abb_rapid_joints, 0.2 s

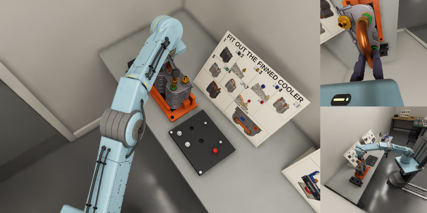R joints -6 59 -21 35 -16 106 -90, 751 4 276, 0 0 -100, -78 63 0, 18. Torso joints 577. Base. Camera 233 -139 1081, 40 12 -91, 30 -95 0
MoveAbsJ [-5.9,59.2,-20.6,35.1,-15.9,106.1,-90.5], vmax, fine, tool0;
g_MoveTo 18.0;
Set_torso [577.4];
Set_base [0.0,0.0,0.0];

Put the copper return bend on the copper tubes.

MoveAbsJ [-6.1,59.2,-20.6,36.1,-15.3,104.8,-89.4], vmax, fine, tool0;
g_MoveTo 0.0;
